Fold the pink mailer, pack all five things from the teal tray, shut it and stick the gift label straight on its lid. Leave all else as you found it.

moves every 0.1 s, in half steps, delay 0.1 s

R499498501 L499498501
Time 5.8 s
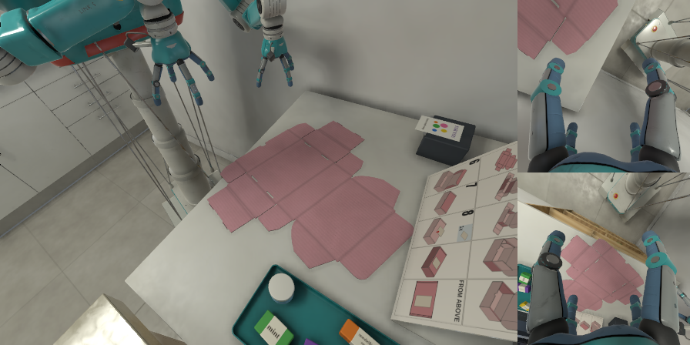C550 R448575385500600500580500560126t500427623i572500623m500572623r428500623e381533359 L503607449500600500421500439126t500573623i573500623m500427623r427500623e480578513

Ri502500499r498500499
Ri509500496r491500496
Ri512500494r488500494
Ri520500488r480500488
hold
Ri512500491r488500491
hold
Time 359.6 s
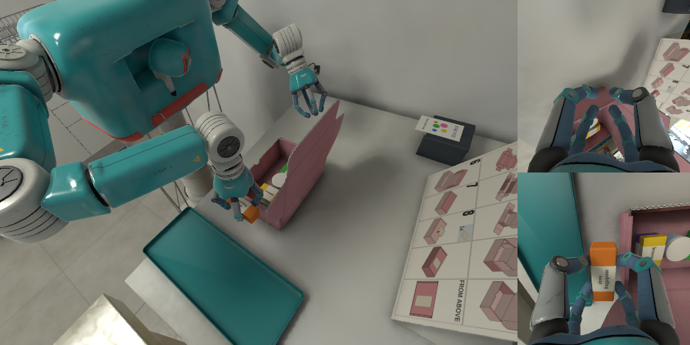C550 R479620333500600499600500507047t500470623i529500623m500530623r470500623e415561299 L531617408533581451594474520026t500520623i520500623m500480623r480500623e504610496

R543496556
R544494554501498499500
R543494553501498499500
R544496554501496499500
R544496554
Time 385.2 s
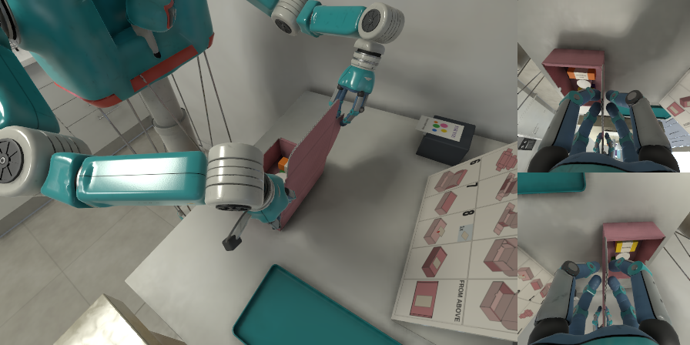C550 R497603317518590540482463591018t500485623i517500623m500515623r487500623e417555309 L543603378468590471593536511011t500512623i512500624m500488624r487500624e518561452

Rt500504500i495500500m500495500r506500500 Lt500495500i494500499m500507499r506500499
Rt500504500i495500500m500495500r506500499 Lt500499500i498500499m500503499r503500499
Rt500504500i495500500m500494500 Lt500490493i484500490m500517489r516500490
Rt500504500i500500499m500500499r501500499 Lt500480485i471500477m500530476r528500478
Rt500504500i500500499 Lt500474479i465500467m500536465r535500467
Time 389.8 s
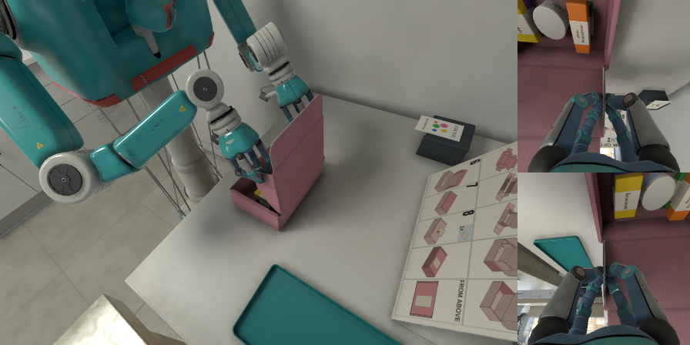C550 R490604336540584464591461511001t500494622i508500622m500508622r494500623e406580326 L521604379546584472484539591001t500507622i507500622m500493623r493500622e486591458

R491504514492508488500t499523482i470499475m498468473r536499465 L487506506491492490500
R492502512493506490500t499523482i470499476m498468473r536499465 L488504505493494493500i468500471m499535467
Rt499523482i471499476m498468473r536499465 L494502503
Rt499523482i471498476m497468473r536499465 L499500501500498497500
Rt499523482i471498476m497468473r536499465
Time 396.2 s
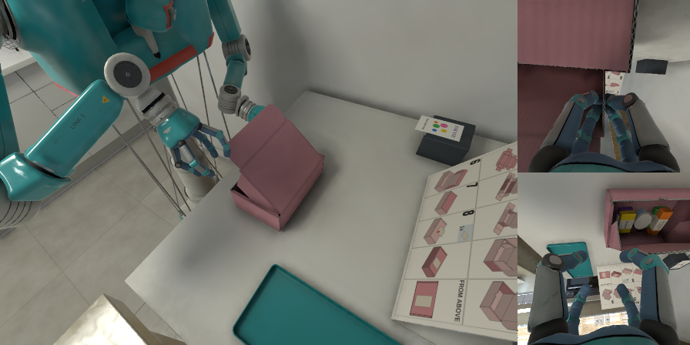C550 R467591339547586481588456520065t500460623i539500623m500539623r461500623e387568304 L509620388580529447518573566001t500507622i507500622m500493623r493500622e469599488

R551484532520498528500t500493500i508500500m500508500r492500500 Lt499478483m498535466
R552484533520498528500e581468518 Lt499478483m498535466
R554488538516498526500t500495500i505500500m500505500r495500500e583448511 Lt499478483m498535466
R552496542509498522500e580446516 Lt499478483m498535466
R548504543503500519500e572466532 Lt499478483m498535466
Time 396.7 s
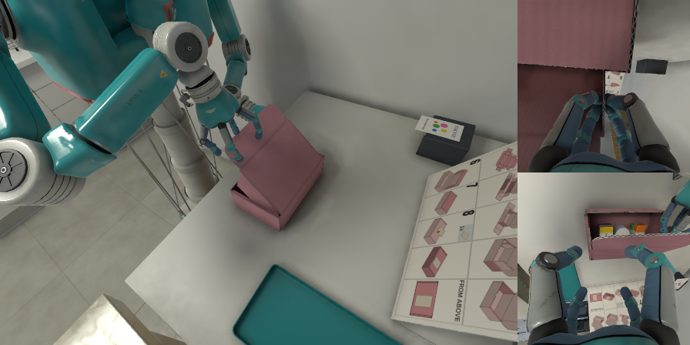C550 R481589349524597497596477517082t500452623i547500623m500547623r453500623e411560308 L509620388580529447518573566001t500507622i507500622m500493623r493500622e469599488

R545506543498502515500 Lt499478483m498535466
R542510546495500515500 Lt499478483m498535466
R539516548495500515500 Lt499478483i468500473m498535466
R526518541497500511500 Lt499478483m498535466
R507518523 Lt499478484m498535466
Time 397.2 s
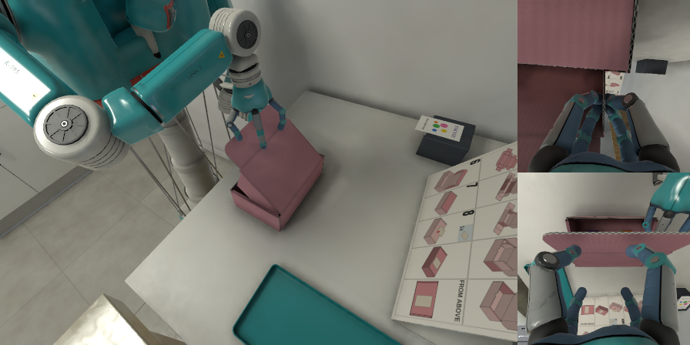C550 R492593363507600494598494516084t500451623i548500623m500548623r452500623e431553323 L509620388580529447518573566001t500507622i507500622m500493623r493500622e469599488

R495512507 Lt499478483m498535466
R494506503 Lt499478483m498535466
Lt499478483m498535466
Lt499478483m498535466
Lt499478483m498535466
Lt499478483m498535466
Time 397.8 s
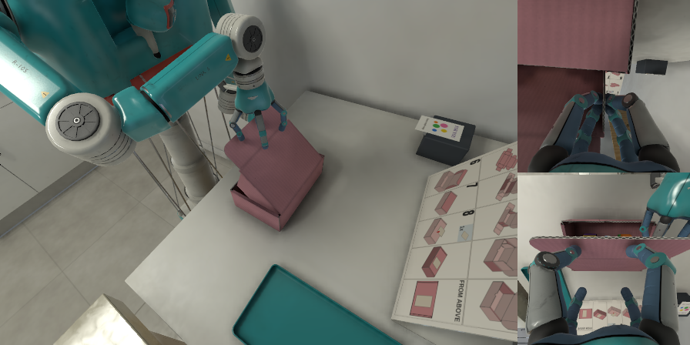C550 R492595364507600494598494517084t500451623i548500623m500548623r452500623e431555324 L509621388580529447518573566001t500507622i507500622m500493623r493500622e469599488

Lt499478483m498535466
R501498499 Lt499478483m498535465
Rt500500501 Lt499478483m498535465
Lt499478483m498535465
Lt499478484m498535466
Lt499478484m498535466
Lt499483488i475500481m498529476r528500478
Lt500494497i490500495m499511494r511500494
Lt500501500i501500500m500499500r499500500
Rt500499499 Lt500502500i502500500m500498500r498500500
Lt500503500i503500500m500497500r497500500
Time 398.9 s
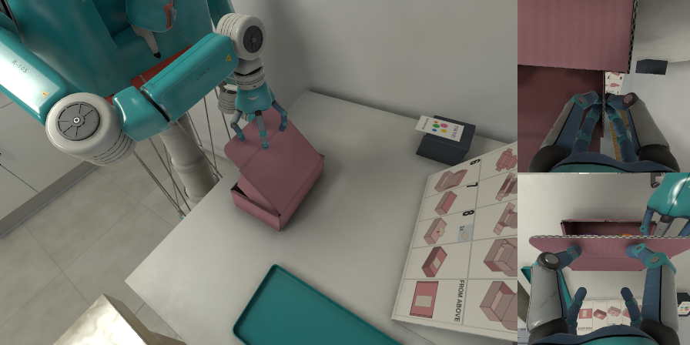C550 R492595364507600494598494517083t500452624i548500623m500548623r452500623e431555324 L509621388580529447518573566003t500508622i508500623m500492623r492500623e469599488

Lt500504500i504500500m500496500r496500500
Lt500512500i513500500m500486500r488500500
Lt500514500i513500500m500486499r486500500
Lt500514500i509500500m500490500
Lt500508500m500496500r495500500
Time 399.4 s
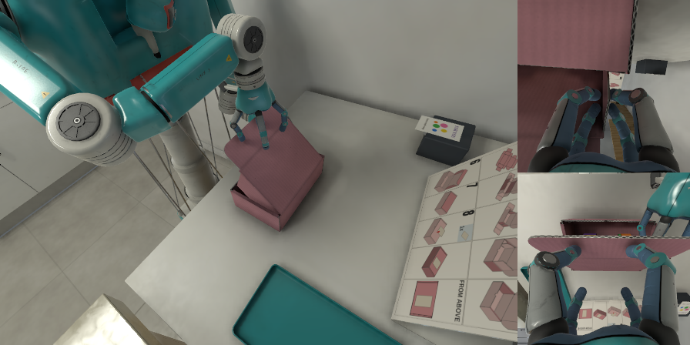C550 R492596363507600494598494517084t500451623i548500623m500548623r452500623e431555324 L509621388580529447518573566025t500520623i518500623m500482623r482500623e469599488

Lt500499501r500500501
Lt500495500
Lt500495500
Lr501500500
hold
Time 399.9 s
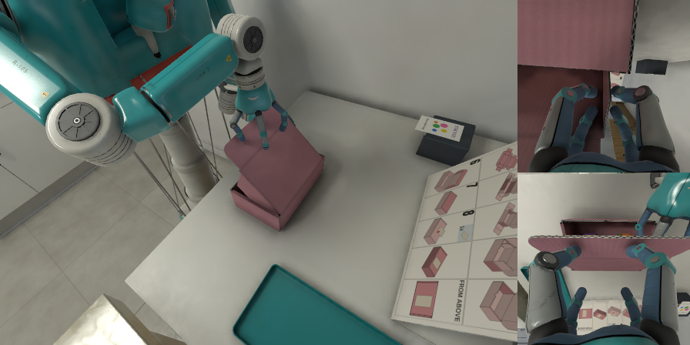C550 R492596363507600495598494517084t500451623i548500623m500548623r452500623e431555324 L509621388580529447518573566031t500522623i521500623m500478623r478500624e469599488

Rt500499501
hold
L497496503
L484492512
L468486521
L461484528
L465484527e486498526
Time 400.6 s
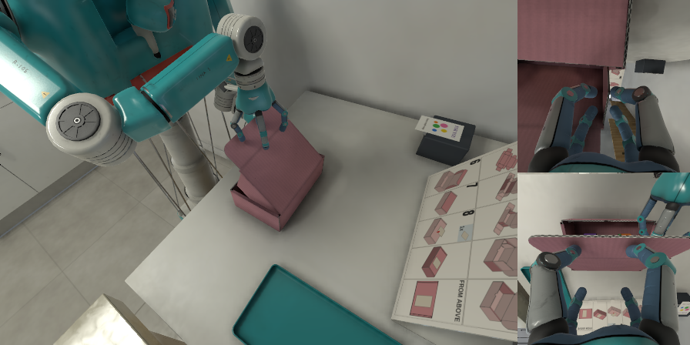C550 R492595363507600494598494517084t500451624i548500623m500548623r452500623e431555324 L504619392580529447518573567031t500522623i521500623m500478623r478500623e465599492

L487490531
Rt500499499 L511494533
L521496535
L523494534501500501500t500502500i502500500m500499500r499500499
L517496525508506506500
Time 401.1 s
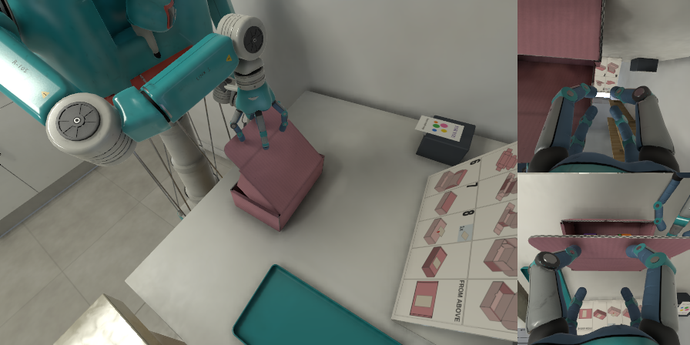C550 R492596363507600494598494517084t500451623i548500623m500548623r452500623e431555324 L505618400579530447517572567031t500522623i522500623m500478623r478500623e467597501

L511496517514512512500t500503500i503500500m500497500r497500500
L506496513516516515500
L506496513518516516500t500503500i504500500m500496500r496500500
L508496512518516516500r497500500
L507498510516516515500m500498500
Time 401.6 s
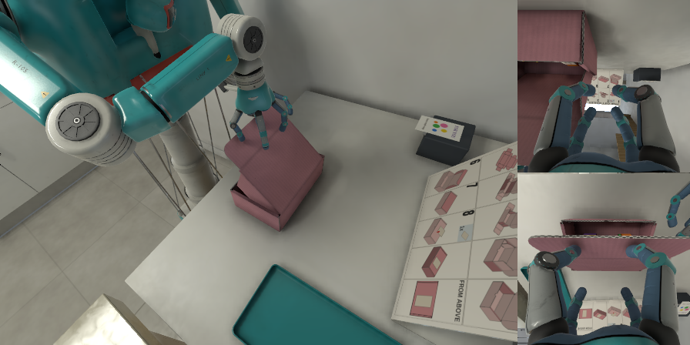C550 R492596363507600494598494517084t500451623i548500623m500548623r452500623e431555324 L507618404568546443518565574038t500526623i525500623m500474623r475500623e474594506

L504498504511510509500
hold
Rt500500501
L499496501
hold
Le472510502
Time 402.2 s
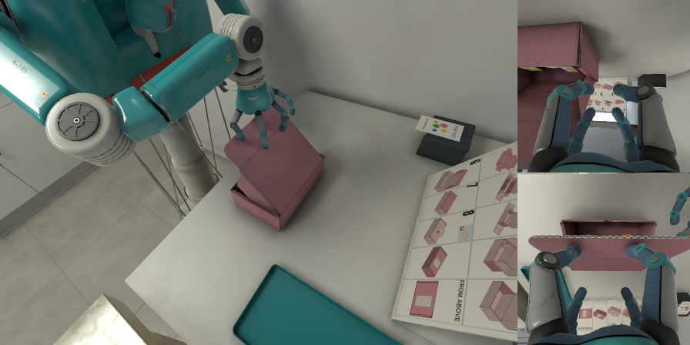C550 R492595363507600494598494517084t500451623i548500623m500548623r452500623e431555324 L508618404562553442519561577040t500527623i527500623m500473623r473500623e481591507

Le436520501
Le418524496
Le415522491
Le416518485
Rt500500499 Le429512484
